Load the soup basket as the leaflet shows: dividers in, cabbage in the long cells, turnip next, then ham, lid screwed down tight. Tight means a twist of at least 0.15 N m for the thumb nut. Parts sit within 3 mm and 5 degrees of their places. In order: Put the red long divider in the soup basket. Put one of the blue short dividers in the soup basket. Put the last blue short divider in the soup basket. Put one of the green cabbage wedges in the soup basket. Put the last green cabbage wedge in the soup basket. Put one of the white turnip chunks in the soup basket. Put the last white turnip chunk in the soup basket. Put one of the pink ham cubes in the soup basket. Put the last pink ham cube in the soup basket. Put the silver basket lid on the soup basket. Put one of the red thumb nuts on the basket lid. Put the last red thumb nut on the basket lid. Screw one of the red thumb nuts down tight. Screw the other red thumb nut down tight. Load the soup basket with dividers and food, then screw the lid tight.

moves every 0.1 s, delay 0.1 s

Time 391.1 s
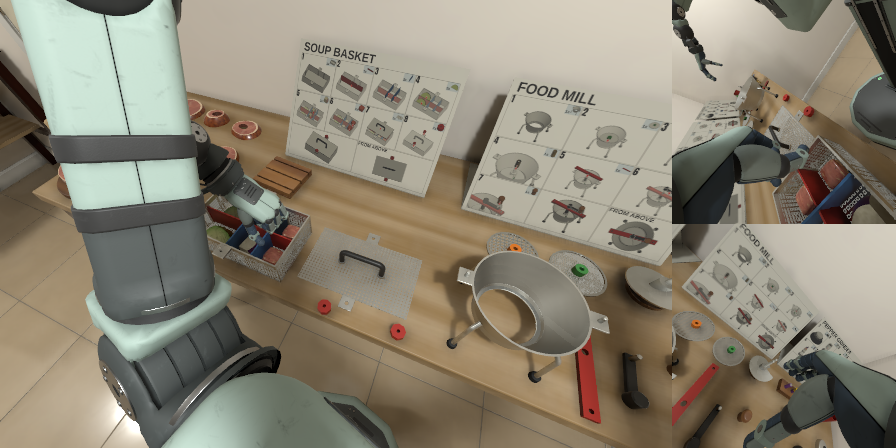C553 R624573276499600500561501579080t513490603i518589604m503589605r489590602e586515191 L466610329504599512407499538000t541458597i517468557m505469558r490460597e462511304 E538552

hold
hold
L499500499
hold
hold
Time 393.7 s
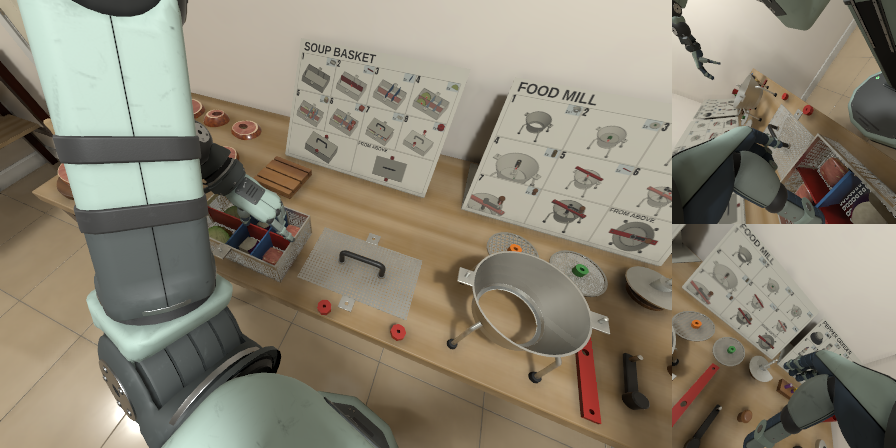C553 R624573276499600500561501579080t513490603i518589604m503589605r489590602e586515190 L466610330501599513408496538059t513510603i513412604m505464563r492466556e464511303 E538552

L484499504504497519500
L483499505505497520500
L484499505505498520500
L487502504504499516500
L490507503502499511500
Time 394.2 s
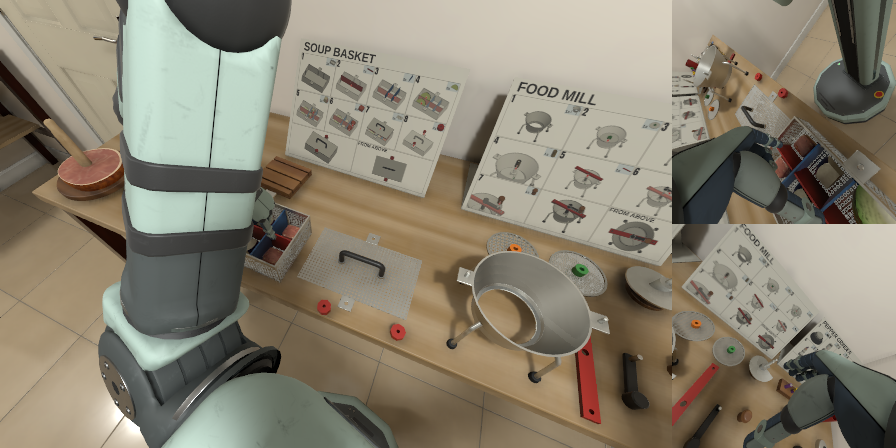C553 R624573276499600500561501579080t513490603i518589604m503589605r489590602e586515191 L456609333467592520413462532060t513510603i513412604m505464563r492466556e482512298 E538552

L493514501501499506500e512511510
L495518500e506511515
L496520500e500510517
L497518500e498509516
L498511500e499506510
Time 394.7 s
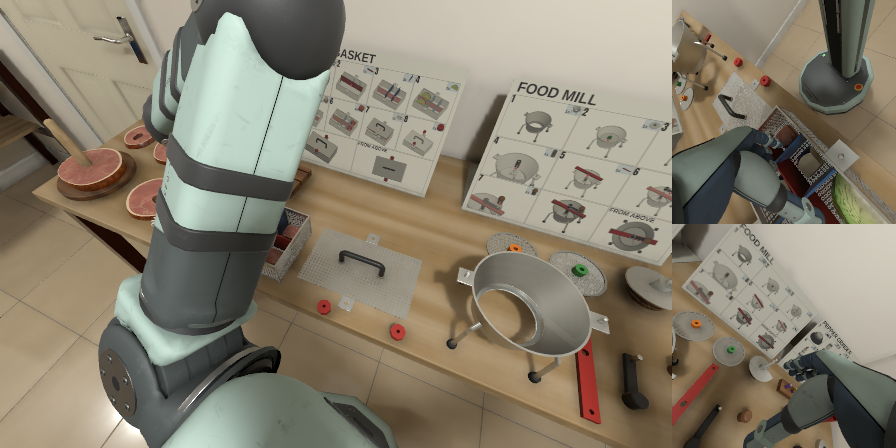C553 R624573276499600500561501579080t513490603i518589604m503589605r489590602e586515190 L453617334457588521418452530060t513510603i513412604m505464563r492466556e488517303 E538552

Le500503504
hold
hold
hold
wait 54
L498502499
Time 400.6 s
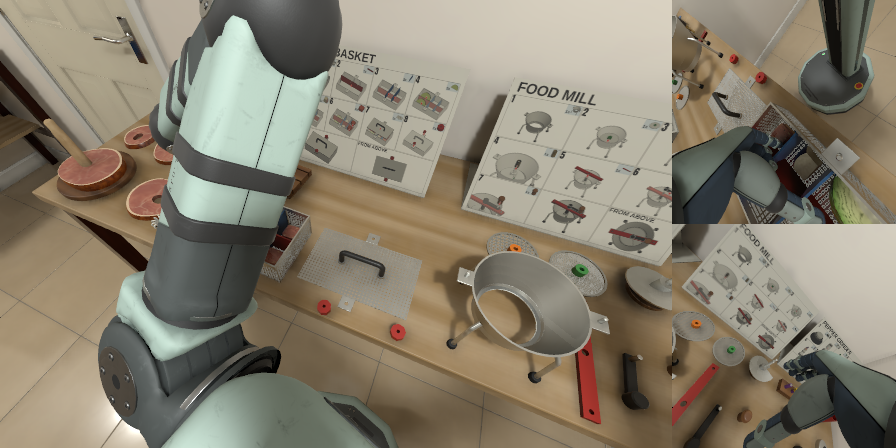C553 R624573276499600500561501579080t513490603i518589604m503589605r489590602e586515190 L453620334457588521418452530060t513510603i513412604m505464563r492466556e487519305 E538552

L496504499
L497505499
L498504500
L499503500
L499502500
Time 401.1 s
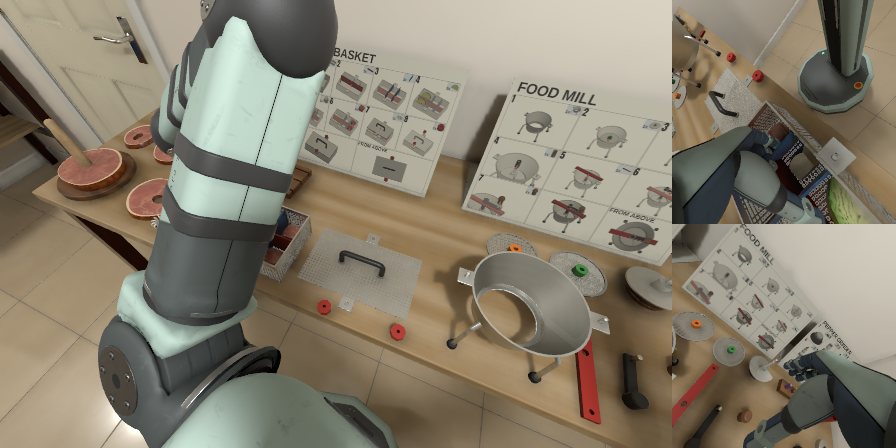C553 R624573276499600500561501579080t513490603i518589604m503589605r489590602e586515190 L452622334457588521418452530059t513510603i513412604m505464563r492466556e487520307 E538552

hold
hold
Li500497499
hold
Li499496499
